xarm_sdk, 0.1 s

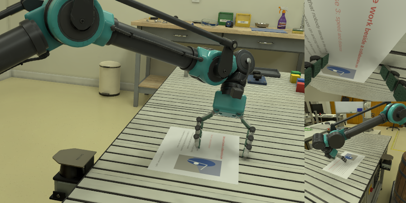R 840 410 805, -7 -56 -83, 100 -8 -3, 115. Camera 831 -474 1201, -19 94 -30, 97 22 6
arm.set_servo_cartesian([839.6, 409.5, 805.3, -178.2, 34.0, 86.4])
arm.set_gripper_position(840)

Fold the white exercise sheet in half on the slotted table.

arm.set_servo_cartesian([837.3, 411.2, 805.5, -178.7, 34.1, 86.1])
arm.set_gripper_position(756)
